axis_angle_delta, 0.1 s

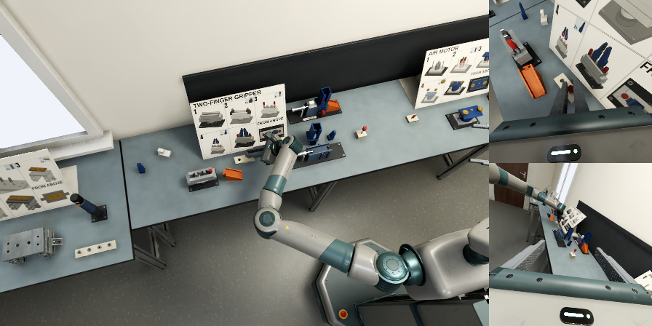R 432 -293 305, 46 86 -23, 87 -40 28, 128. L 719 536 57, 36 59 -72, 86 -52 0, 14. Base. Camera 87 729 1486, 38 -10 -92, -25 -97 0

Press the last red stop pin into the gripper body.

right position: 0.0 0.0 0.0; rotation: -0.19 -0.98 0.01 0.1
left position: 0.0 0.0 1.1; rotation: 0.01 -0.97 -0.25 0.1; gripper: 0.0
base: 0.0 0.0 0.0
